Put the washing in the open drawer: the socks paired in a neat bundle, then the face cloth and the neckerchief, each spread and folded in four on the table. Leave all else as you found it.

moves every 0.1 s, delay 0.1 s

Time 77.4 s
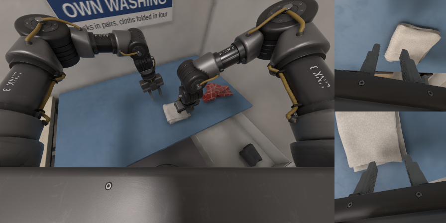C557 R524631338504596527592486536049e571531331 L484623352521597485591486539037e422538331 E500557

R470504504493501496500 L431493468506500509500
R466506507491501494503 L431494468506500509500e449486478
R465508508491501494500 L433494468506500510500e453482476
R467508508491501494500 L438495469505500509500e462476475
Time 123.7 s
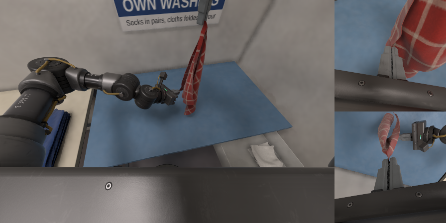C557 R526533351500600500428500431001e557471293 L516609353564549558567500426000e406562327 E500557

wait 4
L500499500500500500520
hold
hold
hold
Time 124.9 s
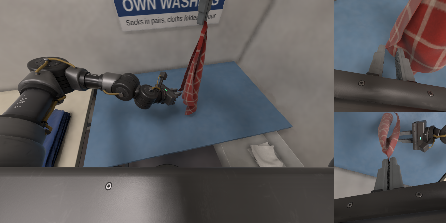C557 R526533351500600500428500431001e557471293 L516609353564549558567500426020e406562327 E500557

hold
hold
hold
hold
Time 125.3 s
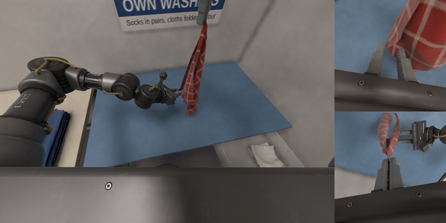C557 R526533351500600500428500431001e557471293 L516609353564549558567500426024e406562327 E500557

hold
hold
hold
hold
hold
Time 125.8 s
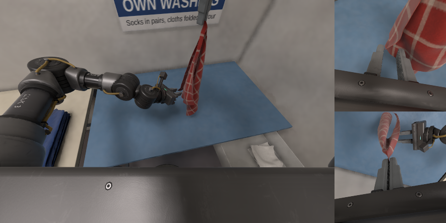C557 R526533351500600500428500431001e557471293 L516609353564549558567500426024e406562327 E500557

hold
hold
hold
hold
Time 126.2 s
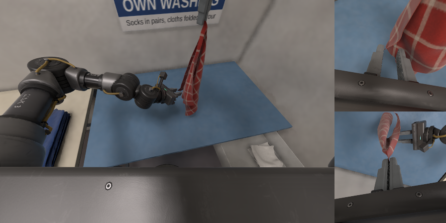C557 R526533351500600500428500431001e557471293 L516609353564549558567500426024e406562327 E500557

hold
hold
hold
hold
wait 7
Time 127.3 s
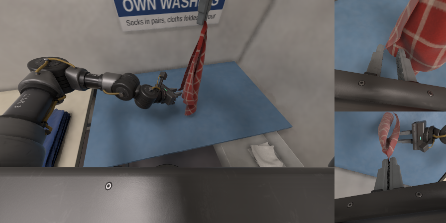C557 R526533351500600500428500431001e557471293 L516609353564549558567500426024e406562327 E500557

hold
hold
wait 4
L500500501500500500505
L500501502
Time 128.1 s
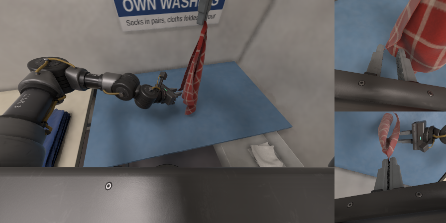C557 R526533351500600500428500431001e557471293 L516609353564549558567500426024e406562327 E500557

L500501504
L501502505
L504503505500500500497
L507504505
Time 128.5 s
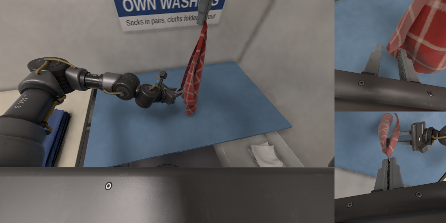C557 R526533351500600500428500431001e557471293 L516610354564549558567500426029e406562327 E500557

L507504505
L506503504
L503502502
hold
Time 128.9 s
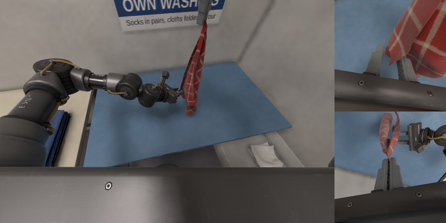C557 R526533351500600500428500431001e557471293 L518611356564550558567500426026e409564327 E500557

hold
L500500500500500500486
hold
hold
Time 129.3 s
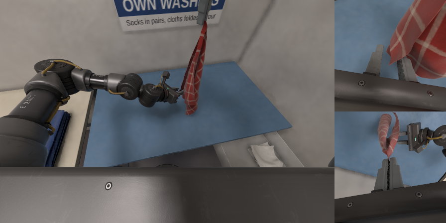C557 R526533351500600500428500431001e558471293 L518611356564550558567500426024e409564327 E500557

hold
hold
hold
hold
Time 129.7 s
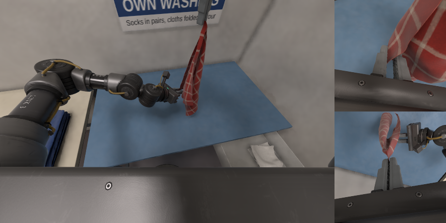C557 R526533351500600500428500431001e557471293 L518611356564550558567500426012e409564327 E500557

hold
hold
hold
hold
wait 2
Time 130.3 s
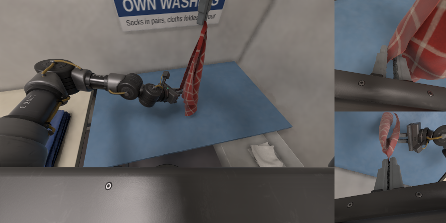C557 R526533351500600500428500431001e557471293 L519611356564550558567500426012e409564327 E500557

hold
hold
hold
hold
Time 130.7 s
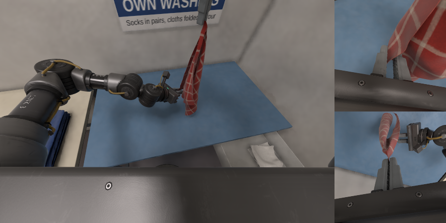C557 R526533351500600500428500431001e557471293 L518611356564550558567500426012e409564327 E500557

hold
hold
hold
hold
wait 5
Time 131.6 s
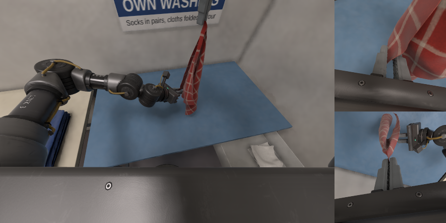C557 R526533351500600500428500431001e557471293 L518611356564550558567500426012e409564327 E500557

hold
hold
hold
hold
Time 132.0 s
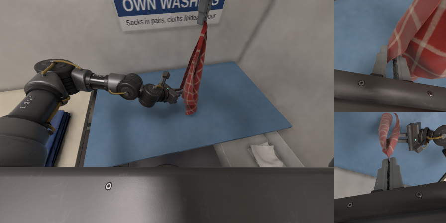C557 R526533351500600500428500431001e557471293 L518611356564550558567500426012e409564327 E500557

hold
hold
hold
hold
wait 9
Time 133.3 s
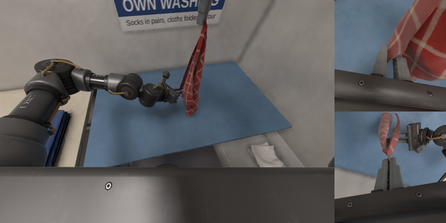C557 R526533351500600500428500431001e557471293 L518611356564550558567500426012e409564327 E500557

hold
hold
hold
hold
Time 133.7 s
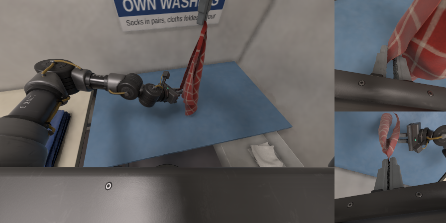C557 R526533351500600500428500431001e557471293 L518611356564550558567500426012e409564327 E500557

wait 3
L500499500500500500494
L500499500500500500494
L500499500500500500494
L500500499500500500495
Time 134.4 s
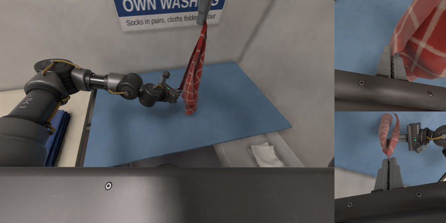C557 R526533351500600500428500431001e557471293 L518611357564550558567500426002e409564327 E500557

hold
hold
hold
hold
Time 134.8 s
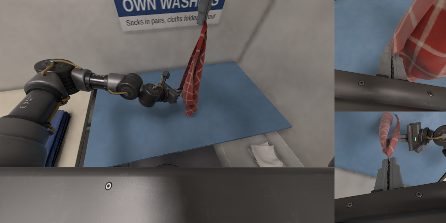C557 R526533351500600500428500431001e557471293 L518611356564550558567500426002e409564327 E500557

hold
hold
hold
R503500498499499500500 L498497496499501502500
R507501495499496500500 L494492492497502505500
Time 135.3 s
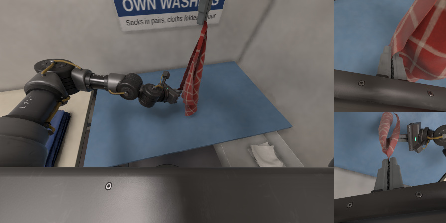C557 R526533351500600500428500431001e557471293 L518611356564550558567500426002e409564327 E500557

R513503490498492500500 L489486484495503508500
R519505486497489500500 L485481477493505511500
R524506482495486500500 L480475470491506514500
R527507481494484499500 L476470467489508517500e508423497
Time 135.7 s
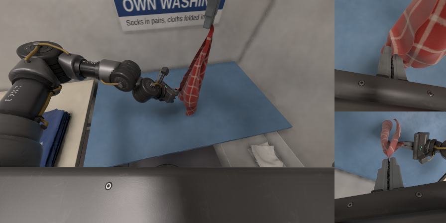C557 R532535347500600496436497423001e563470292 L514605349561561551563501422002e409551329 E500557

R528507480494484500500e519493488 L473469465487508518500e505424491
R527507479494483500500e520494488 L473469464487509517500e501433486
R526508479494483501500e520495489 L475470464487510516500
R525509479494483501500 L476469465486511516500
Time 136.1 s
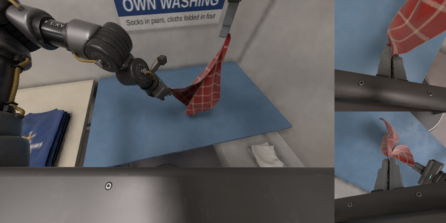C557 R543538339502599488456490411001e572468288 L503593335550580533553501415002e410523326 E500557

R523512479493484501500 L479469466485511515500
R521515478493483501500e523503500 L482468466485511515500
R518519477493483502500e526506503 L486469467485511514500
R516521477493483502500e525507502 L489469467485512513500
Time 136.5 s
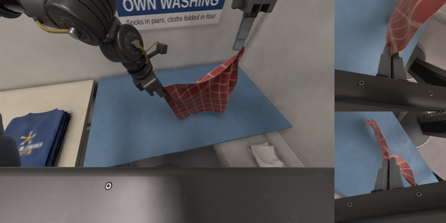C557 R552543331504598480478481404001e581467286 L495580322536593510541494409002e410506319 E500557

R516522477493484503500 L490469467484512512500
R514521477493484503500e523509504 L490469466484512511500
R513521476493484503500e525512506 L490470465483512510500
R513521474493485503500 L491472464483511509500
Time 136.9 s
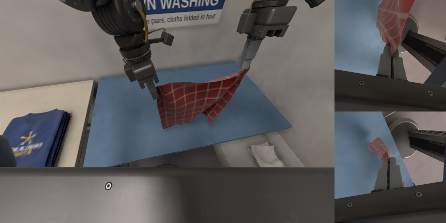C557 R558552321506596472502472404001e590470287 L491568309520597486528480406002e412496314 E500557

R513521469491488502500 L495480462483509507500
R512521464490491501500 L499490459484507504500
R511521458488494500500 L503502454484505501500
R511520455487497499500 L506510451485503499500
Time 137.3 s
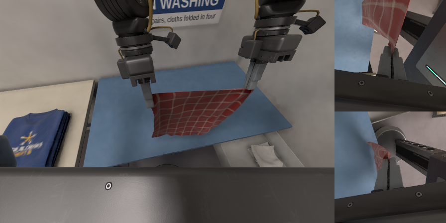C557 R563561308508592462518461410001e599475289 L489562293510593464520462410002e416493313 E500557

R510518456488500498500e523519508 L507514454486502498500e503530519
R510515461489501497500e521519508 L507514460488501498500
R508511470492500497500e514515507 L505511470491500498500
R506507480494500498500e507509504 L503507479494500498500
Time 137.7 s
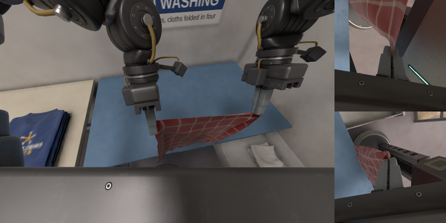C557 R566568291510585448518447417001e609482291 L492567276510585448518447417002e418503320 E500557

R503503490e503503501 L499503489496500499500
Re500501501
hold
hold
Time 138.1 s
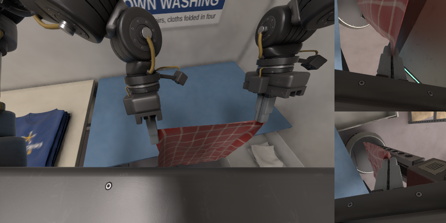C557 R567569288511583445518444419001e612485292 L493568272512583445518444419002e419508322 E500557

hold
R501507501 L499508500
R501516501 L499517500
R501530501 L498531500
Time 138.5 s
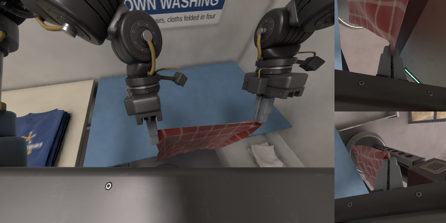C557 R567571288511583445518444419001e612485293 L493570273512583445518444419002e419508323 E500557

R501542502 L499541501
R501549503 L499549502
R501550504 L498551504
R500549511502500499500e494538531 L496550510501500499500e504530509
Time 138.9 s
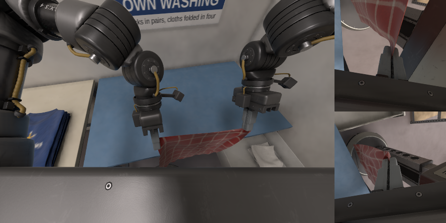C557 R567587288511582444518443420001e612495302 L493587273511582444518443420002e422518327 E500557

R497545520503500499500e491537529 L493545519503500500500e499524506
R495540532504500499500e485530526 L491539530504500500500e495518503
R494536540504500499500e480523523 L490536538504500501500
R493534545505500500500e478519520 L490534543504500501500
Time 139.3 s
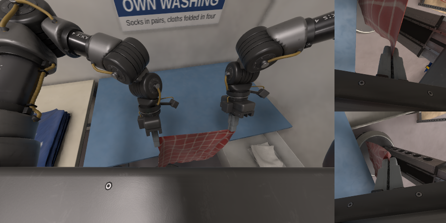C557 R565604297510584447518446418001e608509313 L491604282511584447518446418002e422529330 E500557

R493535546505501500500 L489534544504500501500
R493534547506500500500e480526519 L489533545505500501500
R493532546506500499500e481529518 L490532545506500501500
R492529547508500500500 L489530546508500501500
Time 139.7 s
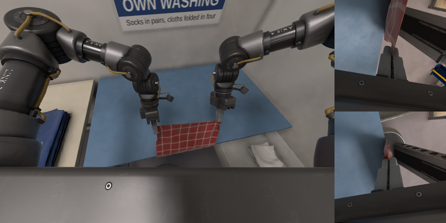C557 R561618315509587452519451415001e600518321 L488617300510587452518450415002e421534330 E500557

R491526549509501500500 L488527548509500502500
R491522551511501500500 L488523550510500502500
R491521552511500501500 L488521551510501502500
R491521553511500501500e481519509 L488521552511500502500
